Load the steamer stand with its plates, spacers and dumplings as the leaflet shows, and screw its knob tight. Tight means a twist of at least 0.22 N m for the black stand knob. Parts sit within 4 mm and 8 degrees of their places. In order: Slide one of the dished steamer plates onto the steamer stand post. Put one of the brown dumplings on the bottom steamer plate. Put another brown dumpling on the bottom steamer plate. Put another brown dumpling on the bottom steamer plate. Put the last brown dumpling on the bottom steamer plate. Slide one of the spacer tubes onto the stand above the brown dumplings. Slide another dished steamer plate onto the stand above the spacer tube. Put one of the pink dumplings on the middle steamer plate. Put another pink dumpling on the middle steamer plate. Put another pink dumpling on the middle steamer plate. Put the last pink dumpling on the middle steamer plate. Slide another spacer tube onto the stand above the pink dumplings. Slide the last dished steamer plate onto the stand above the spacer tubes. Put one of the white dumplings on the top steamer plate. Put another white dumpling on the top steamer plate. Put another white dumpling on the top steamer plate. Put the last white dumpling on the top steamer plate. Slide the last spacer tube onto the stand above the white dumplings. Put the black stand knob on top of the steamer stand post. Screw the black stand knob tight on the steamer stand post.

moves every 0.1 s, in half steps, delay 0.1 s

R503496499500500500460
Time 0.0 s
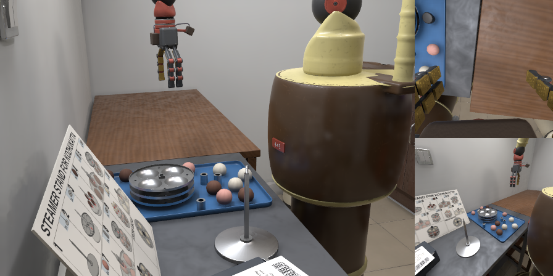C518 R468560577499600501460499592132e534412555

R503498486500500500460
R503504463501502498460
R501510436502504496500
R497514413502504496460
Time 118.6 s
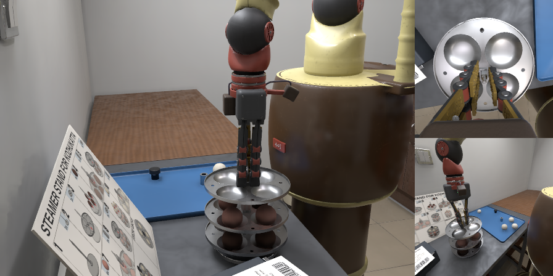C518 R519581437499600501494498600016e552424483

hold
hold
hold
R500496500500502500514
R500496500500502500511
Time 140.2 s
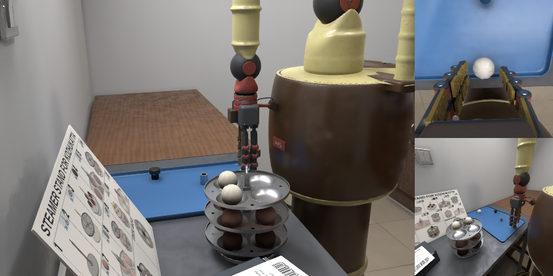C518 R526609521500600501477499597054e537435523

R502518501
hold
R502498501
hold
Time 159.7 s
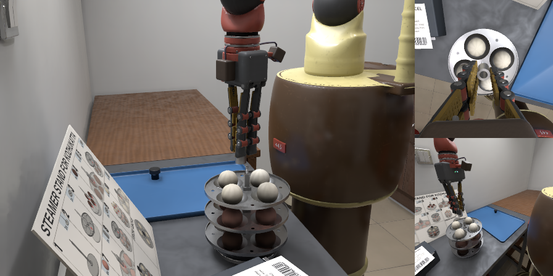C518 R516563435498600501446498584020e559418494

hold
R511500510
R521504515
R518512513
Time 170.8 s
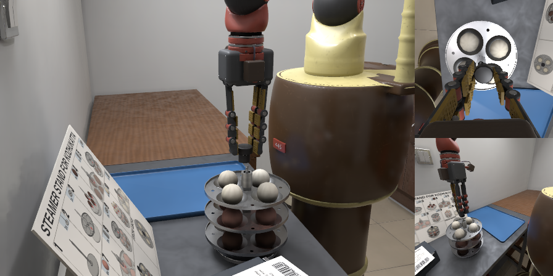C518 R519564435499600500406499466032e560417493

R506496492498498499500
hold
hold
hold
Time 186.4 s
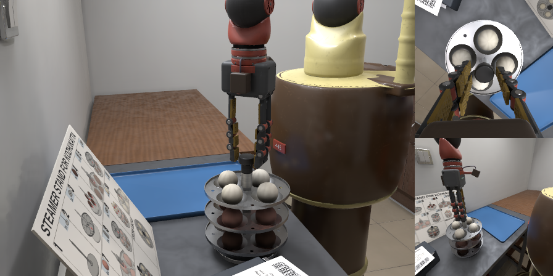C518 R519569437499600500408499539043e557417490

R501498503500394500500
R501498503500394500500
R501498503500394500500
R501496503500394500500
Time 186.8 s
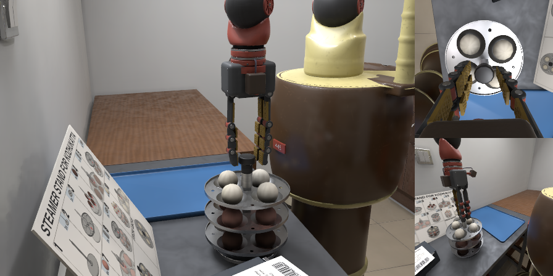C518 R520569437499600499407499463043e557417490

R501496503500394500500
R502496505500396500500
R502496505500396500500
R501496503500394500500
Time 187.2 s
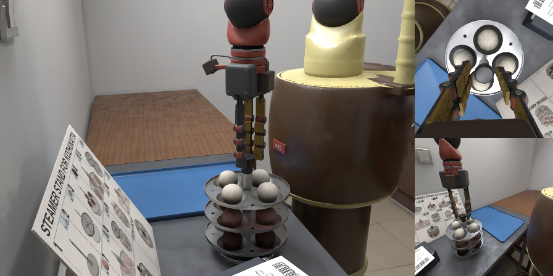C518 R520569437500600499459500409043e557417490

R502496501500394500500
R502498501500398500482
R501498503500410500500
R500496504498428499500
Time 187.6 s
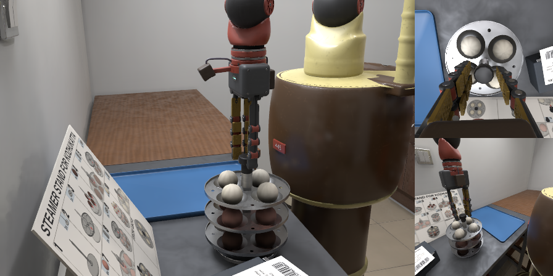C518 R520569437501600500533500406043e557417490

R500496504498458499500
R501496503500490500500
R504498502500524500500
R502498501500554500500
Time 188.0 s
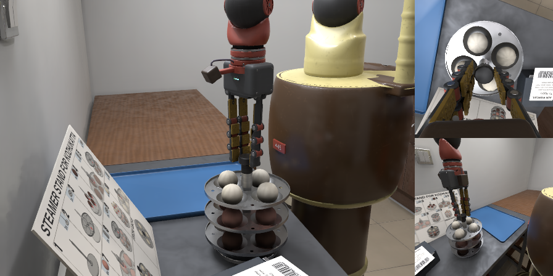C518 R520569438501600500554499416033e557417490

R501498503500582500500
R501498503500600500500
R501498503500606500500
R501498503500606500490
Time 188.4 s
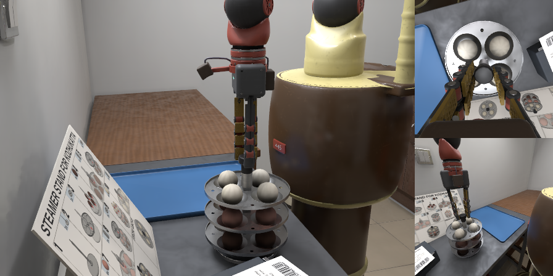C518 R520569437501600499495499400032e557417490

R501496503500608500500
R503496504500608500500
R503496504500608500500
R503496504500606500500
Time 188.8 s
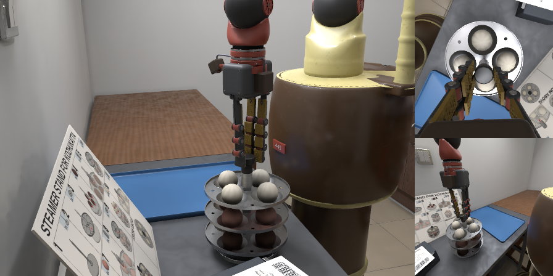C518 R520569437500600499425499433032e557417490

R503496504502606501500
R502496505502608501500
R502496505500608500500
R502496505500608500500
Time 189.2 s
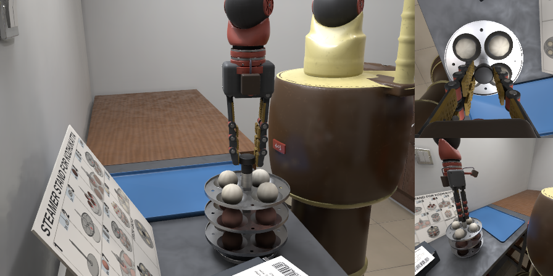C518 R519569436499600500400499506032e557417490

R502496505500608500500
R502496505500608500500
R503496504500606500500
R503496504500606500500
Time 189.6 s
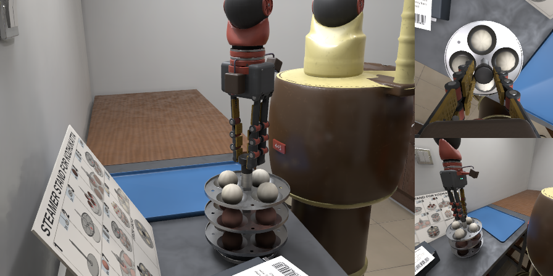C518 R519570437499600500434499575032e557417490

R503496504500608500500
R503496504500608500500
R503496504500608500500
R503496504500608500500
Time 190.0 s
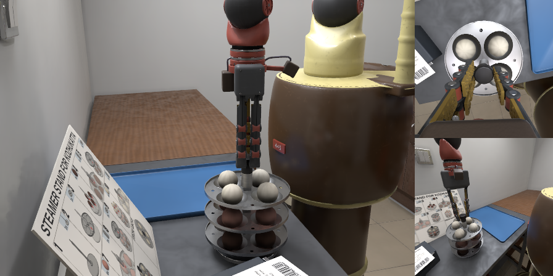C518 R519570437500600501507499600032e557417490

R503494504502606501500
R501494503502606501500
R501494503500608500500
R501494503500608500500
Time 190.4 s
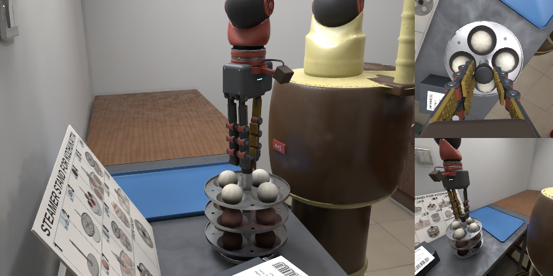C518 R519570438500600501576499565032e557417490

R501494503500608500500
R502494501500604500500
R502494501500590500500
R501494503500572500514
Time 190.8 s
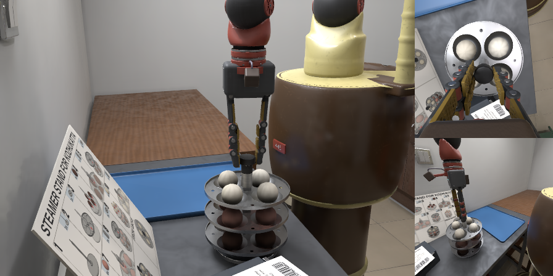C518 R519570438501600501600499494032e557417490

R501494503500542500511
R501494503500516500500
hold
hold
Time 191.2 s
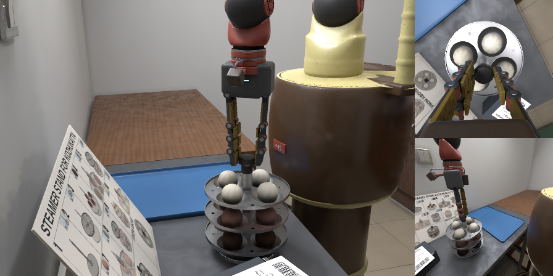C518 R519569438501600501595499468036e557417490

hold
hold
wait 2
R501498503500490500500
R504498502500478500500
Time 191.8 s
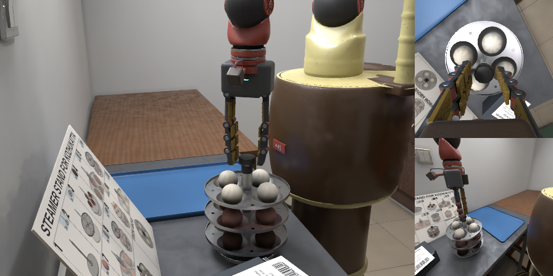C518 R519569438501600501595499468043e557417490

R504498502500460500500
R501496503500440500500
R501496503498418499500
R501496503498404499500
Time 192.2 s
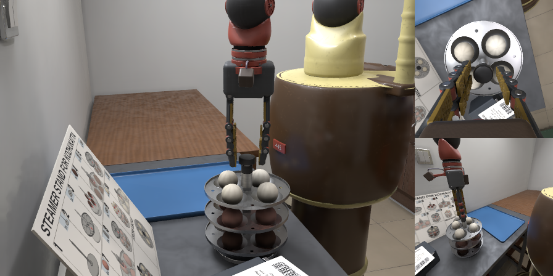C518 R520570438501600501600499496043e557417489

R503496504500398500500
R503496504500396500500
R503496504500394500500
R503498504500394500500
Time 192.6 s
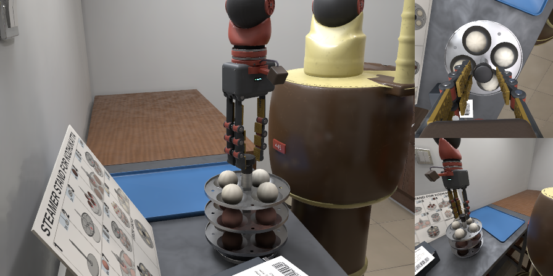C518 R519569437500600501577499564043e557417490

R501498503500394500500
R501498503500394500500
R501496503500396500500
R501496503501396498500
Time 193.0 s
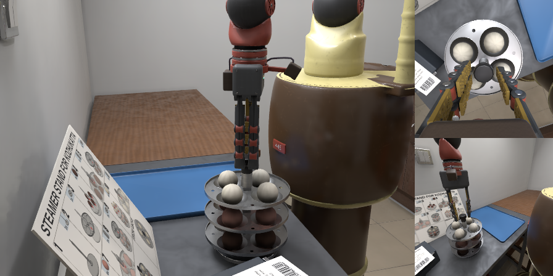C518 R519570437499600501509499600043e557417490

R501496503501394498500
R501496503500394500500
R501496503500394500500
R503498504500396500500
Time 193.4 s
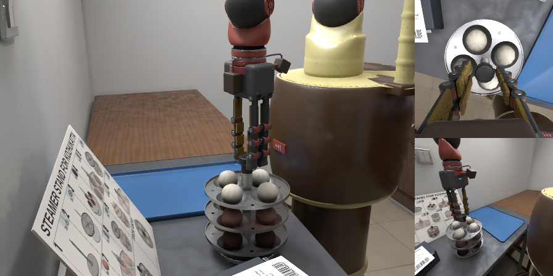C518 R519569437499600501437499577043e557417489

R501498503498396499500
R501498503498394499500
R500496504500394500500
R500496504500394500500
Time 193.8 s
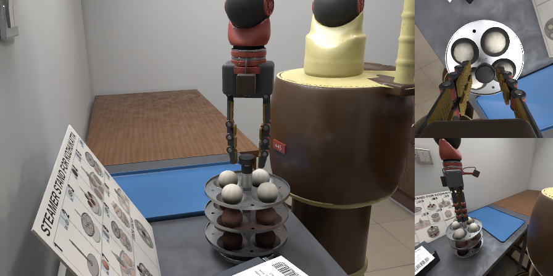C518 R520570437499600500401499511043e556417489

R501496503500396500500
R501498503500396500500
R501498503500394500500
R501498503500394500500
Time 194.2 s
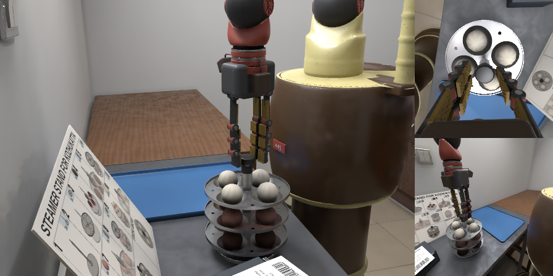C518 R520570437500600500421500438043e556417489

R502496501500396500500
R504496502498396499500
R501496503498394499500
R500498504500396500483
